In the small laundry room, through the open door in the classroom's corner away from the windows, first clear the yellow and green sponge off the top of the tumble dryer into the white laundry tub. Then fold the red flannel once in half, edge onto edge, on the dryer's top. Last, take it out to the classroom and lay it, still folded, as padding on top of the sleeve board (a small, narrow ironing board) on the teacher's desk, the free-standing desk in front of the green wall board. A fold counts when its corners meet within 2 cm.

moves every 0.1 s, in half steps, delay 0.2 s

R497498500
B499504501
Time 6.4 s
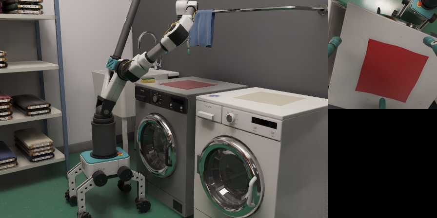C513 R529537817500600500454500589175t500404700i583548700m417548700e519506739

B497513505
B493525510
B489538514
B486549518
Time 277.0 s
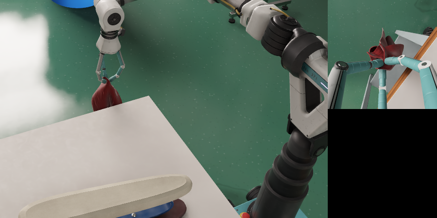C544 R487822617500600500548500412005t500496698i510506698m491506698e564733662

R527504409498504499500
R520504412498506499500
R514500413
R509498414500504500500
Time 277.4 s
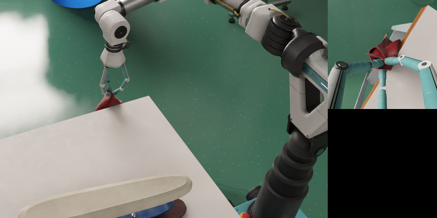C544 R492823602500600500547500412005t500496698i510506698m491506698e559732658

R506496414500504500500e457490453
R503498415500506500500
R503496415499506502500
R503496415497506500500
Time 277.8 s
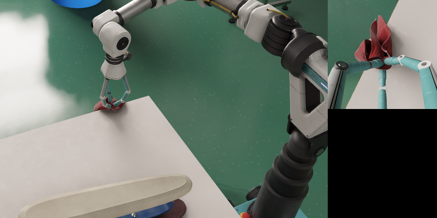C544 R493824587500600500544500410005t500496698i510506698m491506698e552732651

R503496415
R502498413500504500500
R501498415500504500500
R502496413500506500500
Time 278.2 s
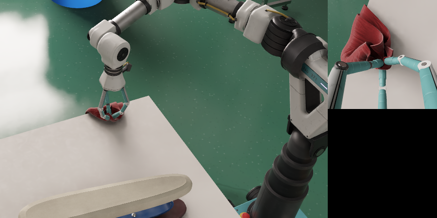C544 R493824573500600499541499409005t500496698i510505698m491506698e545730643

R502496416
R502496413499504502500
R502496413499504502500
R501496415e470498428
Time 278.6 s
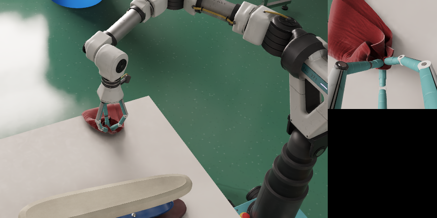C544 R492824558500600500539500408005t500496698i510505698m491506698e539730632

R501494415500504500500
R498494416
R499494414499504502500
R501496415
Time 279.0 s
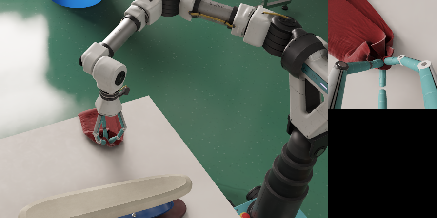C544 R492824544500600500537500407005t500496698i510505698m491506698e534729620

R501496418499504502500
R501496428
R501496440
R502496462
